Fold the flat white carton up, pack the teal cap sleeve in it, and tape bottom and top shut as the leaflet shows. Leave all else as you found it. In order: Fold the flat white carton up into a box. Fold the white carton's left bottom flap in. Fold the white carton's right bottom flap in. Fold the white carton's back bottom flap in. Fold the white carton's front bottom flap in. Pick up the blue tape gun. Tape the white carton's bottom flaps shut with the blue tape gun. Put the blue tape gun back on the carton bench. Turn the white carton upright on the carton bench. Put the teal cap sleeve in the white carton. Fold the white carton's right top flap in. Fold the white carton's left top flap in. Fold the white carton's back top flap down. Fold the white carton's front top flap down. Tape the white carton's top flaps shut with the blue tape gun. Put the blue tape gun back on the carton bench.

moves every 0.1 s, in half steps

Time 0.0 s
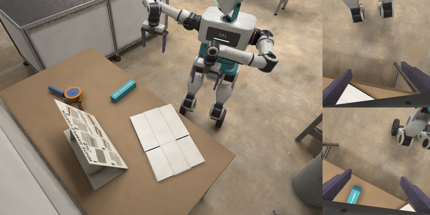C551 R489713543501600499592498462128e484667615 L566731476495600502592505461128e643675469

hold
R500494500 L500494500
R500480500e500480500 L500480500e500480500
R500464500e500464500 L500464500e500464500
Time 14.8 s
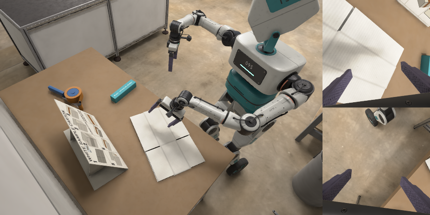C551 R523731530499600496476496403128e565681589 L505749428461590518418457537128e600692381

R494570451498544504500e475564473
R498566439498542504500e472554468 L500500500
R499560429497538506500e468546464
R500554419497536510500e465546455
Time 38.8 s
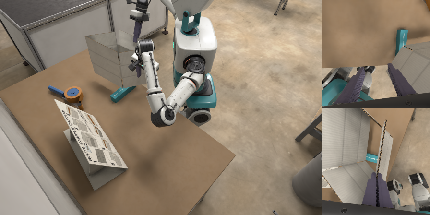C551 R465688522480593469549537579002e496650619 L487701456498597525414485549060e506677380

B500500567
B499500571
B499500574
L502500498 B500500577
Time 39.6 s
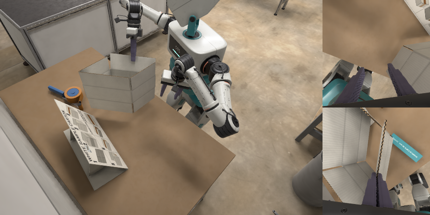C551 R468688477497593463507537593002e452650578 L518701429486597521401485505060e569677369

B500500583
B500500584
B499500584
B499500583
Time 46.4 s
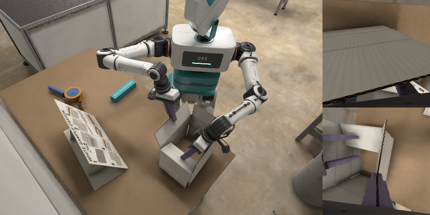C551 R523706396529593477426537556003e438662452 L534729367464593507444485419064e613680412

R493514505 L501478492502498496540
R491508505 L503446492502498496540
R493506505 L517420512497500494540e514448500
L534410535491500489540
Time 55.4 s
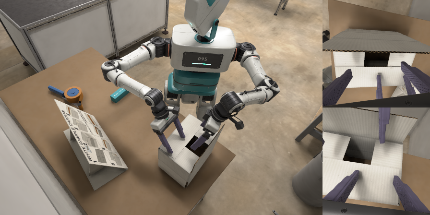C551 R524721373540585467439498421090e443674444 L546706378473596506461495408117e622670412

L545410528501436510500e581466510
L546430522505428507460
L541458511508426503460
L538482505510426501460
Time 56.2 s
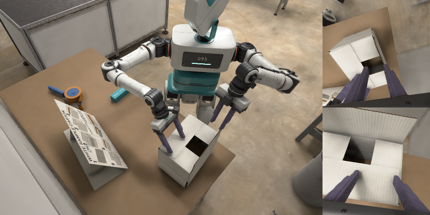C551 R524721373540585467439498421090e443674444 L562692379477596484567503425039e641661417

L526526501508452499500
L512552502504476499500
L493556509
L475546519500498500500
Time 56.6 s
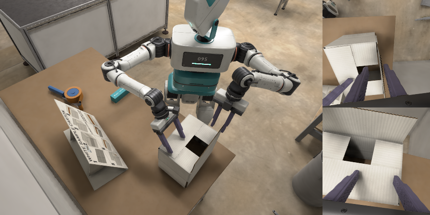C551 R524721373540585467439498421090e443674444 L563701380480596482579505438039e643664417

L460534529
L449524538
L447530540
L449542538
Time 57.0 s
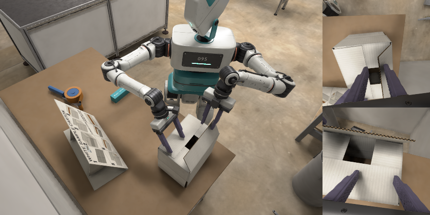C551 R524721373540586467439498421090e443674444 L555706387481596481579504439040e638666415

L458550531
L467552524
L476552517e492518497
L481550510
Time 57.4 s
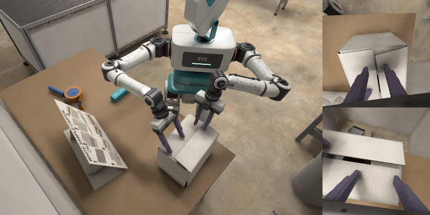C551 R524721373539586467439498421090e443674444 L548718392481596481579503439040e634670414

L487542504
L492536501
L496522499
hold
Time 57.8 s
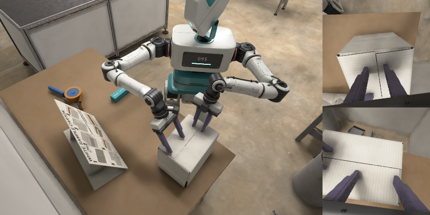C551 R524721373539586467439497421090e443674444 L547721393480596481579504439039e634672414

R500524500
hold
R496520501502500502474
R476498511502506502500
R451472524502516502500
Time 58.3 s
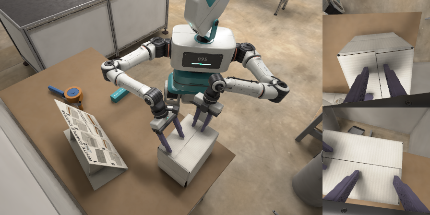C551 R522720375538586467438498421086e442674445 L547721393480596482579505439039e634672414

R422462530500532502500
R403472536498548502500
R386488538498558502500e447490584
R376498541498562502500e452494589
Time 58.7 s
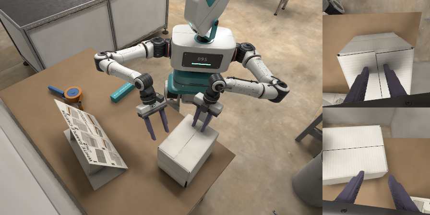C551 R503714382524586455416496447064e431671460 L547721393480596482579505439039e634672414

R370506542499562504500e458500589
R367510546500562502500
R367510548498560502500
R366512552499558504500
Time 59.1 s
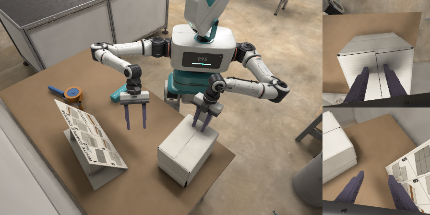C551 R474715391500585447401494491064e423672481 L547721393480596482579505439039e634672414

R368516556499556504500
R370516558500554502500
R373516563500554502500
R377516565498552502500
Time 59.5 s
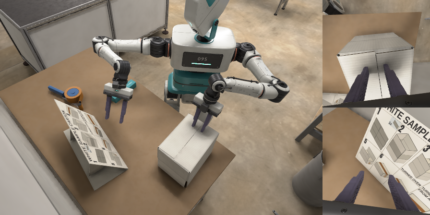C551 R446718403477584451406493533064e421675500 L547721393480596482579505439039e634672414

R376518569498552504500
R378520573500552502500e509510570
R382522574500550502500e512512562 Le500510498
R384524574500548502500e513508554
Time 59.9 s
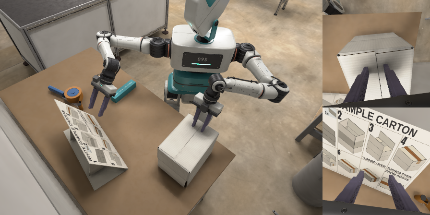C551 R422722416460583460422493563064e423678516 L547721393480596482579505439039e634672414

R388528574498548504500e516504550
R391532579499550504500e514506546
R391530581500550502500
R391530581498548502500
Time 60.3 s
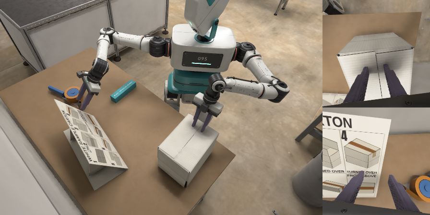C551 R393728434446582479455493589064e426678526 L547721393480596482579505439039e634672414

R391532583498548502500
R393532583498548502500
R397532584500546502500e502504502
R403532582499546504500e499506496
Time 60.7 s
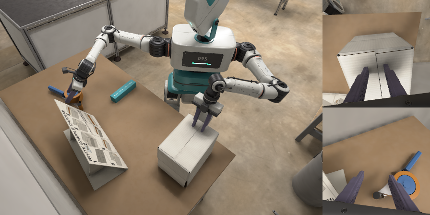C551 R369735453441581498490495599064e428678529 L547721393480596482579505439039e634672414

R410534575498544504500e495502489
R415534568498540502500e492500481
R423532563500536502500e489504472
R432532556500534502500
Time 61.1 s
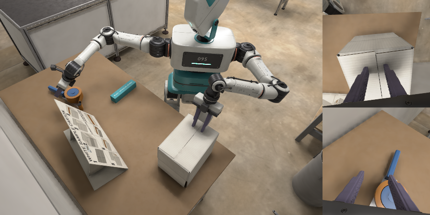C551 R351742467442581514519496598064e426679525 L547721393480596482579505439039e634672414

R437532552498532502500
R442528547498528502500
R462516525500516502500
R487506504
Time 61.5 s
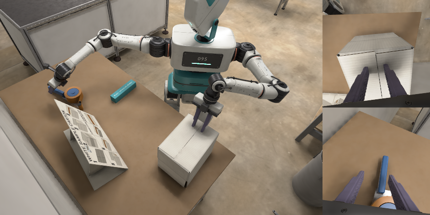C551 R336748479446580527541497591064e424678519 L547721393480596482579505439039e634672414

hold
hold
hold
hold
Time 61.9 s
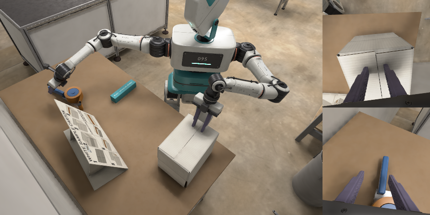C551 R336748479446580527541497591064e424678519 L547721393480596482579505439039e634672414

R503522523500504500500
R506544545500508500500
R499554540500508500500
R489556521
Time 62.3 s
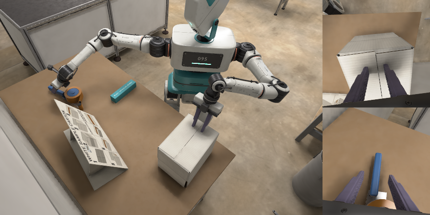C551 R336757487447580529545498589064e424678521 L547721393480596482579505439039e634672414

R487550508
R489544505
R492540503
R494534503e498506484
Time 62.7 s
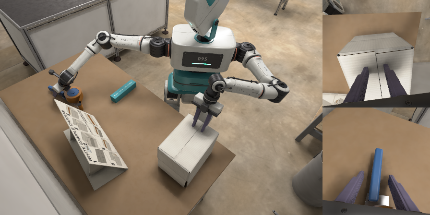C551 R334767488447580529545497589064e423678515 L547721393480596482579505439039e634672414

R496520499e499508492
hold
hold
hold
R500502500500500500460
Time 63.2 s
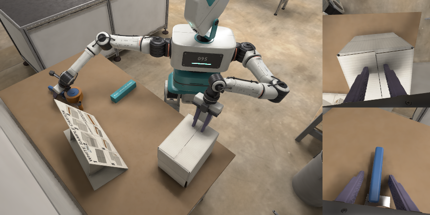C551 R333768488447580529545498589064e423679514 L547721393480596482579505439039e634672414

R500502500500500500460
R498500498500500500460
R498500498
R500502498500500500460
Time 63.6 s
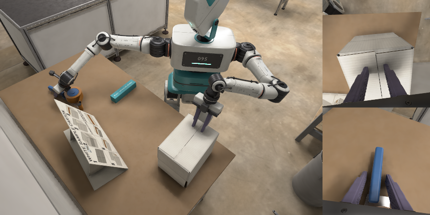C551 R333768488447580529545498589049e423679514 L547721393480596482579505439039e634672414

R500502498500500500462
hold
hold
hold
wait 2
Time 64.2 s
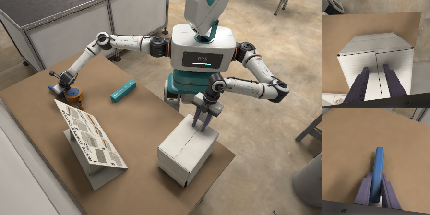C551 R333769488447580529545498589022e423679514 L547721393480596482579505439039e634672414

hold
hold
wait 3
R504470497500498502500
R511438491498494504500
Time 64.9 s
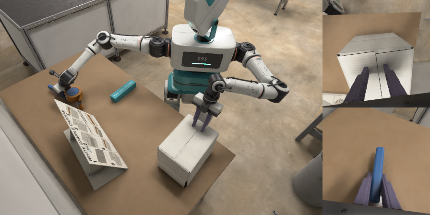C551 R334764487445579528544499590022e423679516 L547721393480596482579505439039e634672414

R529422481495488507500
R544418469494480515500
R557412461495472520500e539492588
R570408454499466520500e542492580
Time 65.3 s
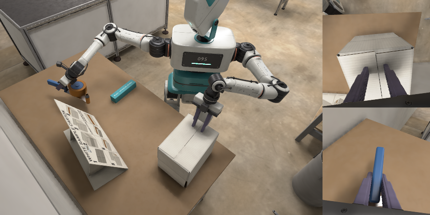C551 R345745481432572514527507596022e430677534 L547721393480596482579505439039e634672414

R575408451508464519500e536490563
R575408447514462516500
R576412445521460511500
R576416443525460507500
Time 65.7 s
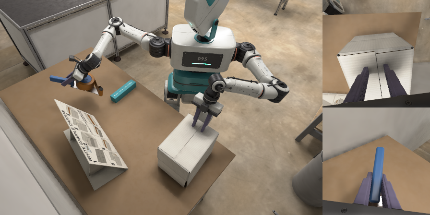C551 R363725470421562500497496600022e437674545 L547721393480596482579505439039e634672414

R577420437528460502500
R579426433529458498500
R580438425529456494500e484492480
R583448420528454489500
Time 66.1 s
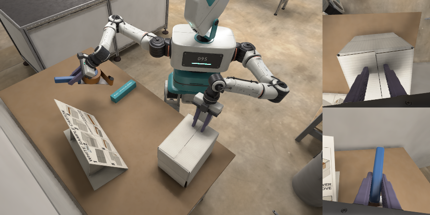C551 R379712459423563489469479593022e436669544 L547721393480596482579505439039e634672414

R584456414526454485500
R586462412524454483500
R587470406521454480500
R589478398515454478500e459514410
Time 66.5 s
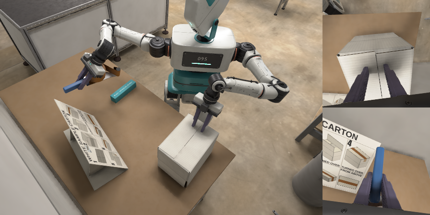C551 R401702439439575475434470569022e429669531 L547721393480596482579505439039e634672414

R596484397511454475500e462522404
R599488400507456473500
R599488402506458472500
R599488404504458472500
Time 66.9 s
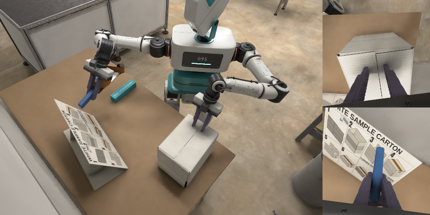C551 R423699418465586463411482542022e422673510 L547721393480596482579505439039e634672414

R601484404495458473500
R601480406489460472500
R601478406487462472500
R603476406485464472500
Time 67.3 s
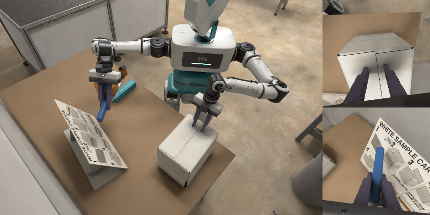C551 R446694399497586450401504514022e421674493 L547721393480596482579505439039e634672414

R601476404481466471500
R590476411483468474500
R555484447490480483500
R518494482
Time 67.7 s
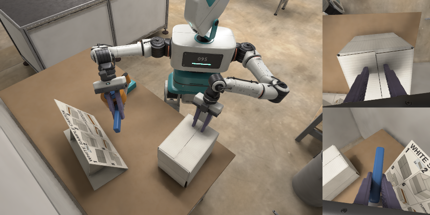C551 R462689384521579443402520493022e423676481 L547721393480596482579505439039e634672414

hold
R496500499 L498518498
R503498492500498498500e501496496
R537484462491488489500e503500480
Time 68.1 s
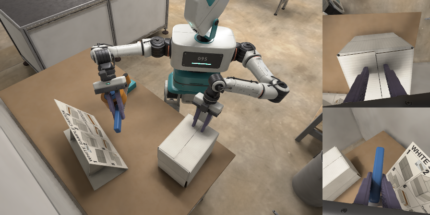C551 R463688383523577441403522491022e423676481 L547721393480596482579505439039e634672414

R573468433480476479500e509506461
R585456418473472472500
R581450416468472470500
R577448421463474471500
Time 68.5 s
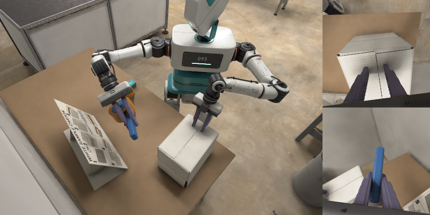C551 R480680368548559435412536468022e426679472 L547721393480596482579505439039e634672414

R574448427463474471500
R567450432461476471500
R558450437459480471500
R545450447457484472500
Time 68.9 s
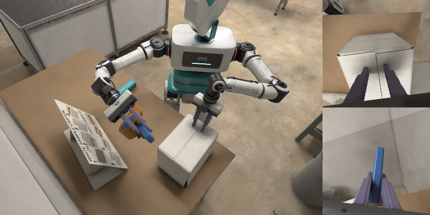C551 R496667352571520433431539439022e431688461 L547721393480596482579505439039e634672414

R536452456457488474500
R529458461457490474500
R525466465455490474500
R518482470455494474500
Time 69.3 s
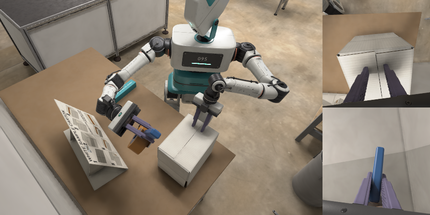C551 R502659345577482439444527422022e442702451 L547721393480596482579505439039e634672414

R513500473455500474500
R511524475454508478500
R513546475458514481500
R519564476464516483500
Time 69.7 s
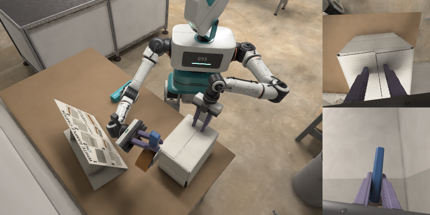C551 R505666339567450445442510419022e461719445 L547721393480596482579505439039e634672414

R529572479471518488500
R540560483481514492500
R548538488490506497500
R538514499
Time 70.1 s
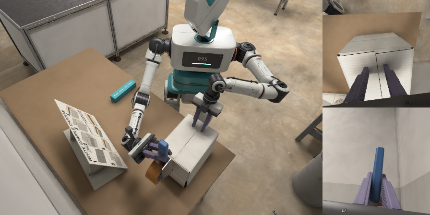C551 R514677336560440447436503423022e478727444 L547721393480596482579505439039e634672414

R525502507
R515498510
R511500509
R507500507498500500500
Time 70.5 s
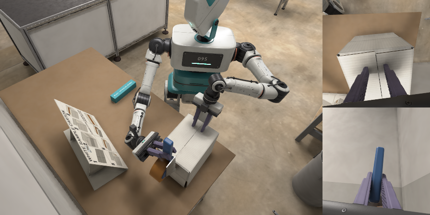C551 R517677338560441447436503423022e479730446 L547721393480596482579505439039e634672414

R505500505
hold
hold
hold
R506500503
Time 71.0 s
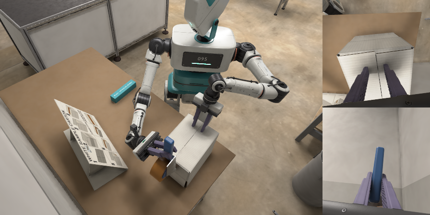C551 R518677339561440448436501424022e479730446 L547721393480596482579505439039e634672414

R507500507
R505500505
hold
hold
R504492501
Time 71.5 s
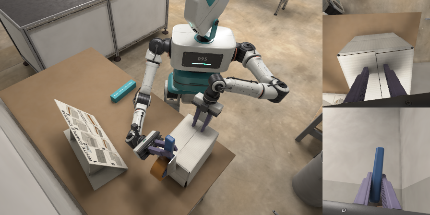C551 R518677340561440448435499424022e479731447 L547721393480596482579505439039e634672414

R504482501
R502472498
R502468498
R502468498
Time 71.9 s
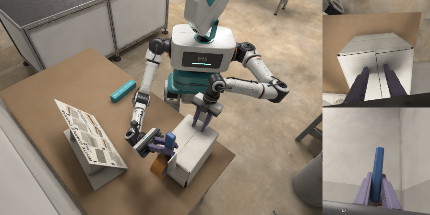C551 R518671340561440448435499424022e478730446 L547721393480596482579505439039e634672414

R500470500
R504474502505498495500
R511476507502498496500
R522476521498498502500
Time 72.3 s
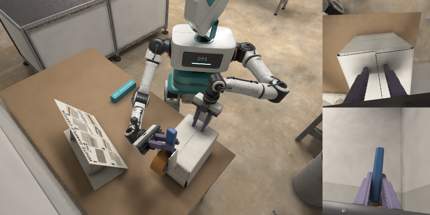C551 R519666342562440450435497424022e477728445 L547721393480596482579505439039e634672414

R532478532493498505500
R539492541491500507500
R539500543491498507500
R530508530495498505500
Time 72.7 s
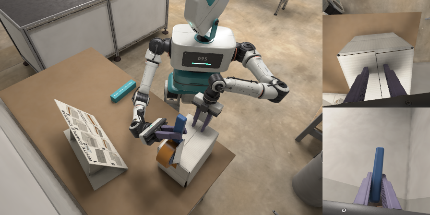C551 R527662351566440455436486424022e476731448 L547721393480596482579505439039e634672414

R516510514496500503500
R507510505
hold
hold
hold
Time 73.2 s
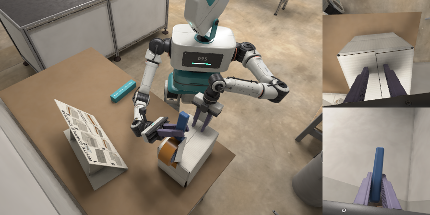C551 R528662353567440457436483425022e477732449 L547721393480596482579505439039e634672414

R525510525491500509500 L498504498
R550512555482500518500 L499490494502504500500
R556516564479500520500 L503480476497524508500
R553518561480500518500 L508476457492546517500
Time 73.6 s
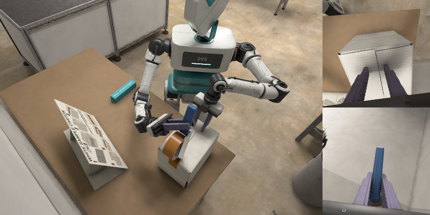C551 R535663361572441462438471427022e477735452 L546720392479596483576506436039e636672414

R546518552484498516500 L513486443491564523500
R537518543486498512500 L514494437489574525500
R525516529491500509500 L514500437487576527500
R518514520495500505500 L514502439487574527500
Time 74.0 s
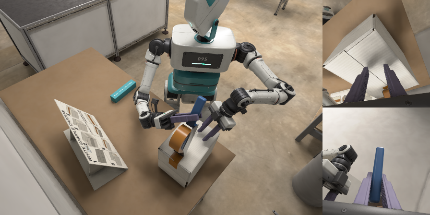C551 R544666372578445470442455432022e476737456 L549716382456590493535510407039e647681417

R512512514498500502500 L512510451489562523500
R511512511500500502500 L508520467492544515500
R511512511500500502500 L502528482495524507500
R513514512500500502500 L499528494
